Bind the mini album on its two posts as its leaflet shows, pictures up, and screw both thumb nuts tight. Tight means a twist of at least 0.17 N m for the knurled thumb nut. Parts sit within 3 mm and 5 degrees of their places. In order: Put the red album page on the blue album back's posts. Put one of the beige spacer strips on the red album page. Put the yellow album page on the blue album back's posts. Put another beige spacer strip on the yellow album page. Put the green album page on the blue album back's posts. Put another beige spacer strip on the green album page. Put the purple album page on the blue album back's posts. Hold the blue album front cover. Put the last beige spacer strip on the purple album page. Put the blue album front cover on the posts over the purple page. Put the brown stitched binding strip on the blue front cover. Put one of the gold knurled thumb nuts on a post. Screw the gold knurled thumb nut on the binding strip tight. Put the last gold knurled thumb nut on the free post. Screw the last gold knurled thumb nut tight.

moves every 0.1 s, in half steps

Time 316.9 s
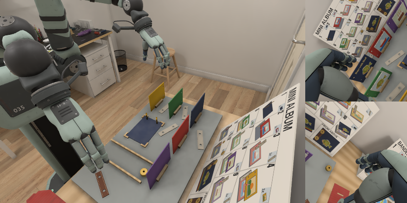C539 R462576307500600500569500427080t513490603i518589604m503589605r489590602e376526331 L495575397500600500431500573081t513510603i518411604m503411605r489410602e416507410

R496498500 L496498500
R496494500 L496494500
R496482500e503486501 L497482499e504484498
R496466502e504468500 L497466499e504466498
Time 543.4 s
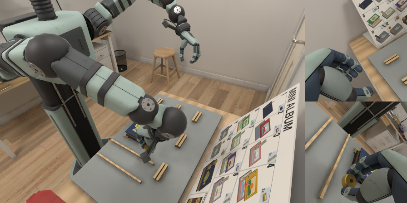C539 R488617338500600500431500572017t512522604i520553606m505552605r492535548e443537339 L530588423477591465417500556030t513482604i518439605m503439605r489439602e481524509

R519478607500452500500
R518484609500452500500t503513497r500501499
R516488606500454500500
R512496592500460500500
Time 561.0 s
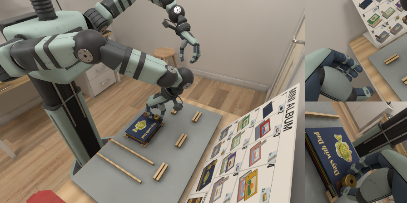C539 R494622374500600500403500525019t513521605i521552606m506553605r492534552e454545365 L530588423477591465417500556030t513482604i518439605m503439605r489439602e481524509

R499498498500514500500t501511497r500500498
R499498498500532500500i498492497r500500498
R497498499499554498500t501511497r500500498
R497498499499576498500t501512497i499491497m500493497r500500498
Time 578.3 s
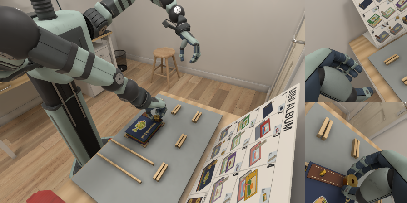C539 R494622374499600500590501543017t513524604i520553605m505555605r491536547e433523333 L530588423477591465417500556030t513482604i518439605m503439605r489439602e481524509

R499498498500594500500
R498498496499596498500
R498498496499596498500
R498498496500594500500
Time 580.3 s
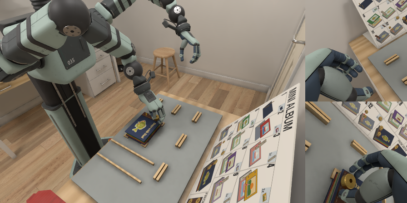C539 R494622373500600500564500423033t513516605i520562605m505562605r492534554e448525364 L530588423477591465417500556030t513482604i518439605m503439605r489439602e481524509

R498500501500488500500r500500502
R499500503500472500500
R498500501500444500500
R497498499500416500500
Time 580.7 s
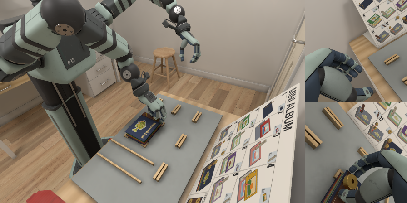C539 R494623374499600500584501445033t513516605i520562605m505562605r492534555e446523360 L530588423477591464417500556030t513482604i518439605m503439605r489439602e481524509

R495498498502404499500
R494498496502400499500
R495498498502400499500
R496498500502400499500
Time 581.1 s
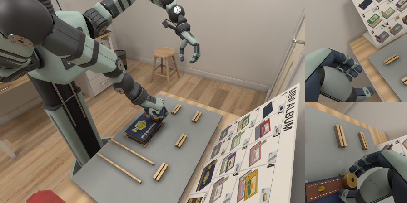C539 R494622374499600499599501514033t513516605i520562605m505562605r492534555e437520340 L530588423477591465417500556030t513482604i518439605m503439605r489439602e481524509

R498498501502398499500e472526434
R496500502502396499500
R497500499502396499500
R497500499502396499500
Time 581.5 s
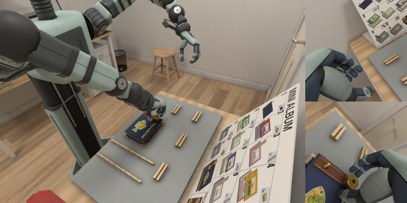C539 R494622374500600500563500578033t513516605i520562605m505562605r492534555e433525331 L530588423477591465417500556030t513482604i518439605m503439605r489439602e481524509

R497498499502410499500
R496500500500434500500
R497498499500460500500
hold
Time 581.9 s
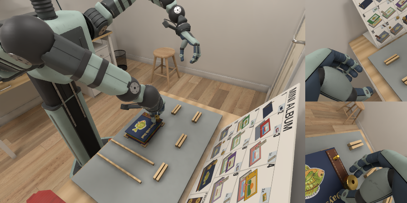C539 R494622374500600500525500597033t513516605i520562605m505562605r492534555e437528335 L530588423477591465417500556030t513482604i518439605m503439605r489439602e481524509

hold
hold
R496500500501500502500t500504500i500496500m500497500
Rt500508500i500493500m500494500
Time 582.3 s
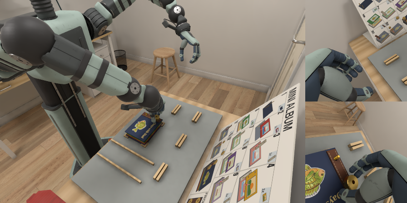C539 R493623374499600500524500597029t513518605i520560606m505561605r492534555e438528335 L530588423477591465417500556030t513482604i518439605m503439605r489439602e481524509

R498498501500498500500t500505500i500495500m500491500
Rt500505500i500494500m500495500
R497500499t499500500i500495500m500495500
R497502499500502500500t500510497i500495498m500497498
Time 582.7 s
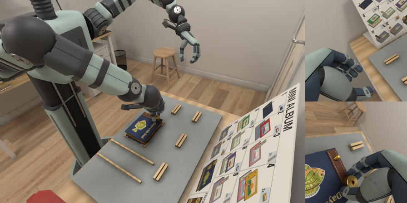C539 R494623374500600500524500597020t513521605i520553606m505555606r492534555e438528335 L530588423477591465417500556030t513482604i518439605m503439605r489439602e481524509

R497502499500512500500t502521493i499492497m500492496r500500498
R498502496500528500500t503530488i498488495m499488494
R499502498500548500500t503528489r500500498
R500502500498566501500i498487495m499486494r500500498e481494480
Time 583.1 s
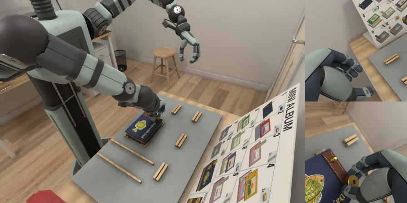C539 R493623374499600500547500588016t512525604i519551604m505555605r492534553e436527333 L530588423477591465417500556030t513482604i518439605m503439605r489439602e481524509

R500502500497576499500t503527489r500500498
R501500497499576498500i499489496r500500498
R501500497500560500500
R500500496500540500500t506528488i498491497r500500498
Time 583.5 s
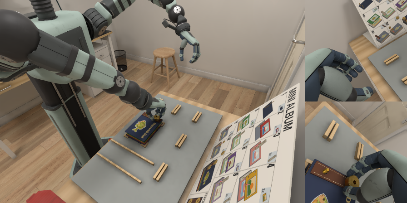C539 R494623375499600500582501557015t509524604i520549604m505555605r492534551e433525331 L530588423477591465417500556030t513482604i518439605m503439605r489439602e481524509

R500500496499520498500
hold
R500500496500502500500t508527488m499484493r500501498
hold
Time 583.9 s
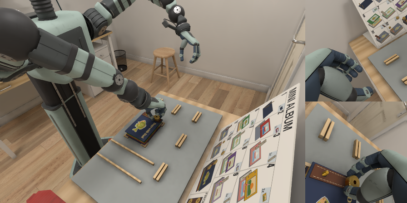C539 R494623375499600500585500552015t510525604i520550604m505556605r492535548e433524332 L530588423477591465417500556030t513482604i518439605m503439605r489439602e481524509

hold
Rt506521492i499493497m500488495
Rt502507498i500498499m500496498
R502500495t499500500i500501500m499500500r500500501
Rt500499500m499501500
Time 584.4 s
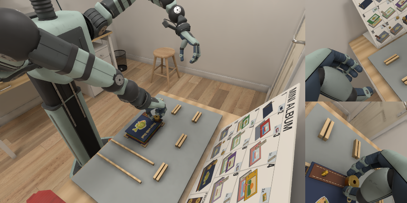C539 R494623374499600500585500552018t510523604i520551604m505556605r492535548e433524332 L530588423477591465417500556030t513482604i518439605m503439605r489439602e481524509

Ri499501500
R498500496m500501500
Rt499498500i500502500m500503500
Rt500494500i500507500m500507500r500499502
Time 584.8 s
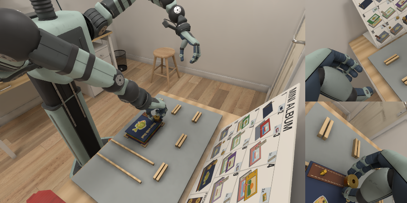C539 R494623374499600500586500552022t511522604i520554605m505558605r492535549e433524332 L530588423477591465417500556030t513482604i518439605m503439605r489439602e481524509

Rt501493500i500509500m500505500r500499504
Rt502496500r500499505
R496498500500496500500i500503500r500500504
R496496502500482500500m500499500
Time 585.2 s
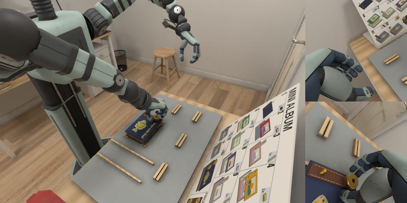C539 R494623374499600500585501553034t512516604i520563605m505563605r492534554e433524331 L530588423477591465417500556030t513482604i518439605m503439605r489439602e481524509

R498494501500460500500
R498496501500430500500r500500501
R497498499500410500500
R497500499502418499500
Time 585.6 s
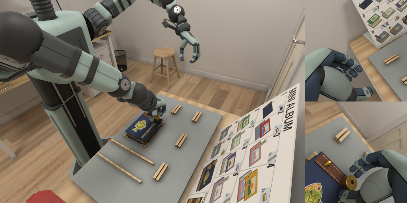C539 R494622374499600499553501585034t512516604i520562605m505562605r492534555e435526332 L530588423477591465417500556030t513482604i518439605m503439605r489439602e481524509

R496500500502444499500
R496498500500470500500
hold
hold
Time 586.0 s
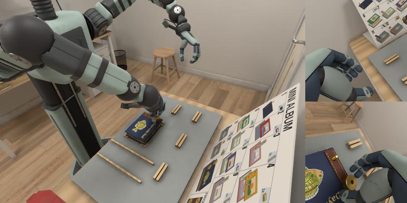C539 R494622374500600500529500596034t512516604i520562605m505562605r492534555e437528335 L530588423477591465417500556030t513482604i518439605m503439605r489439602e481524509

hold
R496500497t501501500m500499500
R496498495500502500500t501505500i500496500m500495500
Rt500508500i500492500m500492500
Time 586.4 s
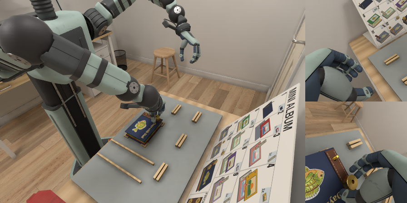C539 R494622374499600500529500596028t513518604i520560605m505559605r492534555e437528335 L530588423477591465417500556030t513482604i518439605m503439605r489439602e481524509

R497498499t500510500i500490500m500495500
R497500499t500503500i500496500m500495500
R497502499502502499500t500498500i500496500m501500500
R497502499502512499500t501509497i499497499m500495498r500500499
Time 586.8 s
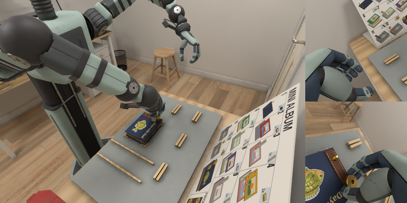C539 R494622374500600500531500595020t513522604i520554605m505556606r492534555e437528334 L530588423477591465417500556030t513482604i518439605m503439605r489439602e481524509

R496502497500524500500t502521493i498492498m500490496r500500497
R498502496500544500500t503529489i498489496m499486494
R499500498500562500500t503527489e481494480
R499500498500572500500i498488496m499485494r500500498
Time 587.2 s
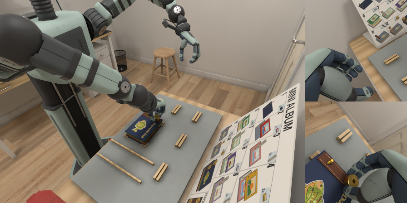C539 R493623374499600501562500578016t509525603i520552605m505556605r492534552e434526331 L530588423477591465417500556030t513482604i518439605m503439605r489439602e481524509

R500500500497570499500t506526489r500500498
R501500497497554499500t509526489i498489496m500484493r500500498
R500500496500536500500
R500500496500520500500t512527489r500500498
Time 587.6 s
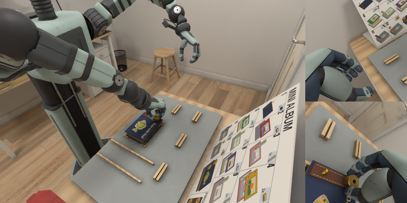C539 R493623374499600501585500553015t507525603i520551604m506556605r492534550e432524331 L530588423477591464417500556030t513482604i518439605m503439605r489439602e481524509

R500500496
hold
Rt512527488r500501498
Rt509521492i498492497m499487495r500501499
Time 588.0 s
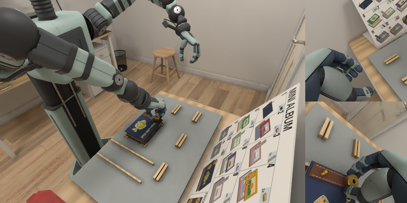C539 R494623374500600500586500551016t509525604i520551604m506556605r492535548e433524332 L530588423477591465417500556030t513482604i518439605m503439605r489439602e481524509

Rt503507498i499497499m500496498r500500501
R500498496500498500500t499500500i499500500m500501500r500499501
R501496497500484500500t499500500i500501500
R501494497500464500500t499500500m500501500
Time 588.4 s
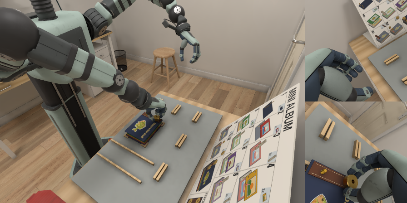C539 R494622374499600500582500558020t508523604i520553605m506557605r492534549e432524331 L530588423477591465417500556030t513482604i518439605m503439605r489439602e481524509

R499496498500438500500t500500499m500501500
R498498501500420500500t500498500i500502500m500503500
R496498502502428499500t501494500i500507500m500506500r500500502
R496498502502448499500t504493500i499509500m500505500r500500504
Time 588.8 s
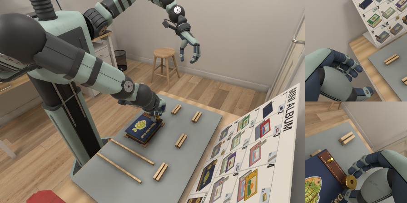C539 R494622374500600500545500590028t508519604i521558605m506562605r492534550e435526333 L530588423477591465417500556030t513482604i518439605m503439605r489439602e481524509

R497498499500474500500t504496500i499506500m500502500r500500505
Rr500500504
R496500500500498500500r500500503
hold
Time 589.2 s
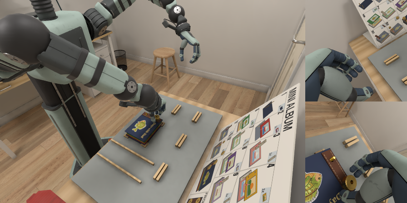C539 R494622374499600500537500593034t512516604i520562605m506562605r492534555e436527334 L530588423477591465417500556030t513482604i518439605m503439605r489439602e481524509

hold
Rt501501501m500498500
R496500497t501504501i500496501m500494500
Rt501508501i500492501
Ri500490500m500494500
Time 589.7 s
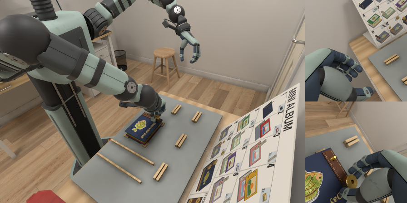C539 R494622374499600500537500593023t513521605i520557606m506557605r492534555e436527334 L530588423477591465417500556030t513482604i518439605m503439605r489439602e481524509

R496500500t500506500i500494500m500494500
R496502500499504498500t500505498i500497499m499497499
R497502499499516498500t501516495i499493498m499493497r500500498e494506487
R496504497500534500500t503526490i498488496m499489495
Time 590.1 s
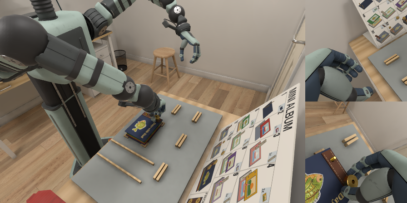C539 R494623374500600500545500589018t512523604i520553605m505555605r492534554e435527333 L530588423477591465417500556030t513482604i518439605m503439605r489439602e481524509

R496504497500562500500t504527489i498488495m500488494r500500497
R499502498500580500500t504527489i498488495m500487494
R501500497499574498500m499486494r500500498
R502500495499552498500r500500498
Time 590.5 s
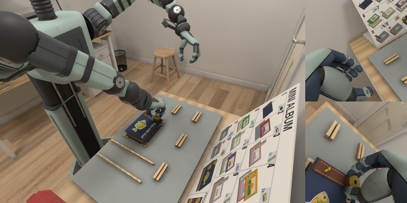C539 R493623375500600500582500558015t508525604i519549604m506556605r492534552e432525331 L530588423477591465417501556030t513482604i518439605m503439605r489439602e481524509

R504500494500528500500t508526489i498491497m499484493r500500498
hold
Rt512526489r500500498
hold
Rt509520493i499494498m498487495
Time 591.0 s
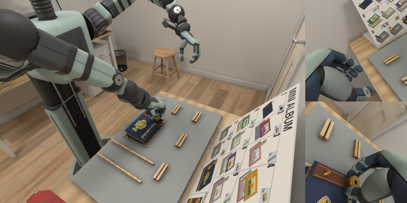C539 R494623375500600501586500552015t508525604i520549604m507556605r492534549e433524331 L530588423477591465417500556030t513482604i518439605m503439605r489439602e481524509

Rt503507498i500498499m499495498r500500501
R501500493t499500500i500501500m499500500
Rt499500500m500501500
Rt500499500i499501500
Ri499501500m500501500
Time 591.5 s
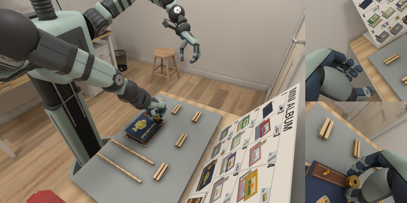C539 R494623374500600500586500551020t506523604i520552605m507558605r492534550e432524331 L530588423477591465417500556030t513482604i518439605m503439605r489439602e481524509

Rt501498500i499502500m500503500
Rt502493500i500507500m500507500r500500502
R498498496499492498500t504493500i500509500m499505500r500500504
R500494500499478498500t504496501i500509500m498502500r500500504
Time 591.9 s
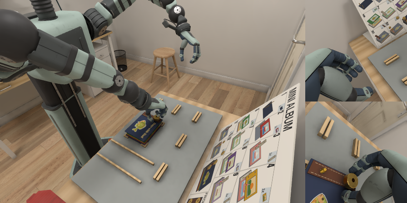C539 R494623374500600500584500555033t509517604i520560605m507564605r492534553e432524331 L530588423477591465417500556030t513482604i518439605m503439605r489439602e481524509

R499494503500454500500t503499501i500504501m498498500r500500503
R498496501500428500500t502500501r500500502
R497498499500422500500t502500500i500499500
R496498497500436500500
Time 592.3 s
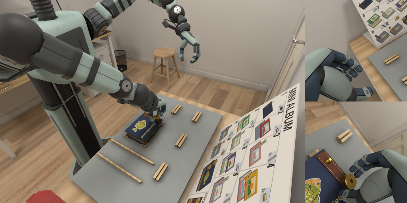C539 R494622374500600500549500587033t512516605i520563605m505562605r492534555e434526332 L530588423477591465417500556030t513482604i518439605m503439605r489439602e481524509

R496500500500458500500
R496498500
hold
hold
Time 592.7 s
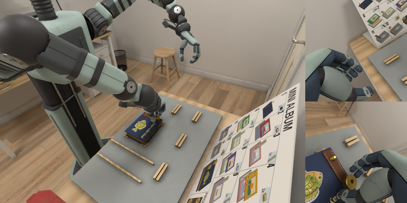C539 R494622374500600500538500593033t513516605i520562605m505562605r492534555e436527333 L530588423477591465417500556030t513482604i518439605m503439605r489439602e481524509

hold
R498500501501500502500t500503500i500497500m500496500
Rt500507500i500494500m500495500
Rt500510500i500491500m500495500
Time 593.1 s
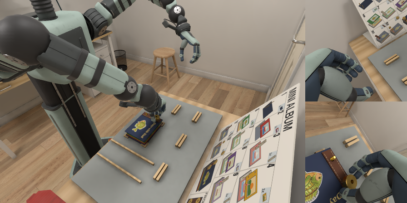C539 R494622374499600500538500593025t513521605i520558605m505558605r492534555e436527333 L530588423477591465417500556030t513482604i518439605m503439605r489439602e481524509

Rt500505500i500495500m500495500
R496500500t500499500i500495500m500495500
R496500500502502499500t501506498i500498499m500497499
R497502499500516500500t502518495i499493498m500493497r500500498
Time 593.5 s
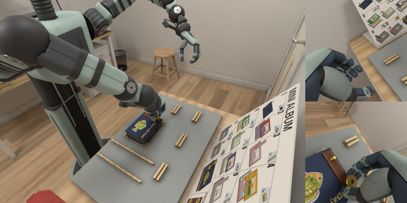C539 R494622374500600500539500592019t513522604i520554605m505555605r492534555e436528333 L530588423477591465417500556030t513482604i518439605m503439605r489439602e481524509

R497504499500534500500t502523492i499492497m500492496
R498502501500562500500t502521493r500500497
R500500500500580500500t504523492i498491497m499490496e484492486
R500500500499572498500t507525490i498490497m499488495r500500498
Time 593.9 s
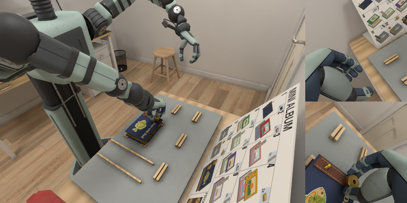C539 R493623375499600501575500566016t509525604i520551604m505556605r492534552e433526331 L530588423477591465417501556030t513482604i518439605m503439605r489439602e481524509

R502500499499552498500t508527489m499486494r500500498
R505500496499528498500m499485493r500500498
Rt510527488r500500498
R504500494r500500498
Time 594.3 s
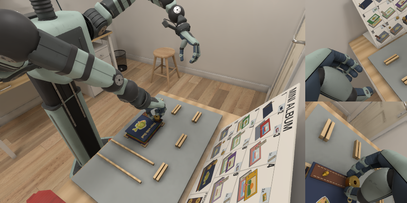C539 R493623375500600501585500552015t508525604i520549604m506556605r492534550e433525331 L530588423477591465417500556030t513482604i518439605m503439605r489439602e481524509

hold
Rt509521492i499495498m499488495
R505498496t503507499i499498500m500496499
R505498496500500500500t500499500i500501500m500500501r500500501
R505496496500486500500m500501500
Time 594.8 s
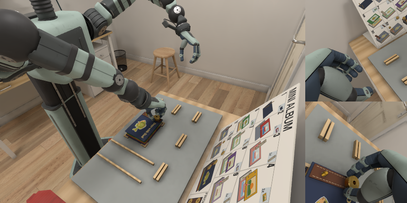C539 R494623375499600501585500553019t508522604i520551605m506557606r492534549e433525331 L530588423477591465417500556030t513482604i518439605m503439605r489439602e481524509

R503496496500466500500i500501500
R499496498500438500500t500501500m500502500
R499496498499420498500t499499500i500502500m500503500
R499496498501428497500t500495500i500508500m500507500r500500502
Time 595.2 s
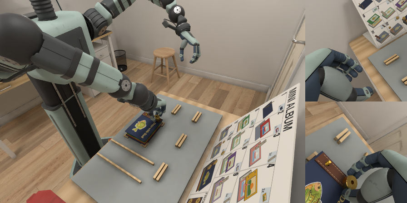C539 R494622374500600500553500585024t508520604i520553605m506559605r492534550e434526332 L530588423477591465417500556030t513482604i518439605m503439605r489439602e481524509

R497498499502448499500t502494500i499510500m499505500r500500504
R497498499500474500500t504496500m499502500r500500504
R497498499500490500500t503499500i500503500r500500503
Rt502501500m500499500r500500502
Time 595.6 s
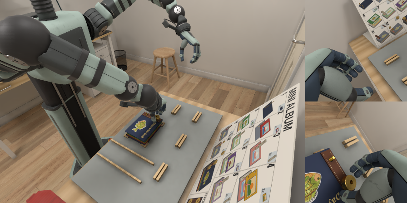C539 R494622374500600500537500593034t512516604i520562605m505563605r492534554e436528333 L530588423477591465417500556030t513482604i518439605m503439605r489439602e481524509

hold
Rt501502500m500498500r500500501
R495500498t501505500i500496500m500495500
R494500496497500499500t500509500i500493500m500492500
Rt500504500i500490500m500495500
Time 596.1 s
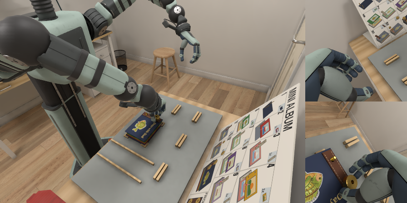C539 R494622374500600500537500593025t513521604i520559605m505558605r492534555e436527333 L530588423477591465417500556030t513482604i518439605m503439605r489439602e481524509

Rt500504500i500496500m500495500
R496500500t500499500i500496501m500500499
R496502500500504500500t501510497i499498499m500495498r500500499
R496502500500516500500t502521493i498492497m500490496r500500498
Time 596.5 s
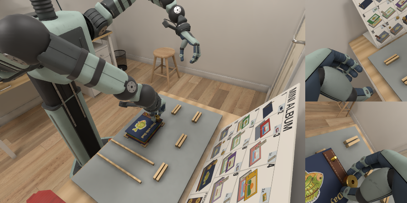C539 R494623374500600499538501593019t512522604i520553606m505556605r492534555e436527334 L530588423477591465417500556030t513482604i518439605m503439605r489439602e481524509

R497502499500534500500t504529488i498488495m499486494r500500497
R498502501500562500500t504527489e484496481
R498500501500582500500t505527489m499485494r500500498
R501500497499574498500r500500498
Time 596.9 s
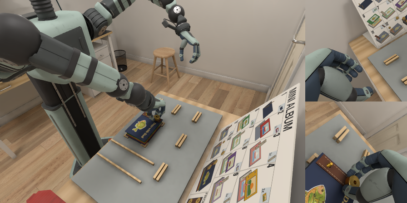C539 R493623375499600500571501570015t511525604i520550604m504556605r492534552e433526331 L530588423477591465417500556030t513482604i518439605m503439605r489439602e481524509

R502500495499552498500i498492497r500500498
R502500495499528498500t508526489i499494498m500483493r500500498
hold
Rt510527489i499494498r500501498
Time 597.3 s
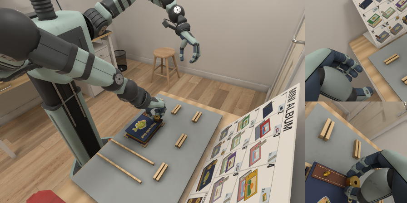C539 R493623375500600500586500552014t508525603i520549604m506556605r492534550e433524331 L530588423477591464417500556030t513482604i518439605m503439605r489439602e481524509

hold
Rt507520492i499495498m498486494
Rt501507498i499498499m499495498r500499501
R501500493t495498500i500501500m501500500
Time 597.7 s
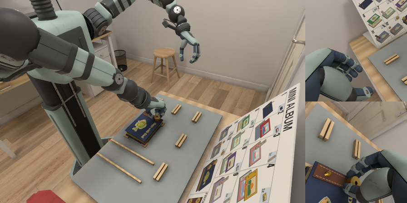C539 R494623375500600500586500552013t513527603i520548603m505556605r492534548e433524331 L530588423477591465417500556030t513482604i518439605m503439605r489439602e481524509

Rt495498500i500502500m501501500
R501500493500500500500t496498500i500502500
Ri500502500m500501500
Rt497497500i500504501m500503500
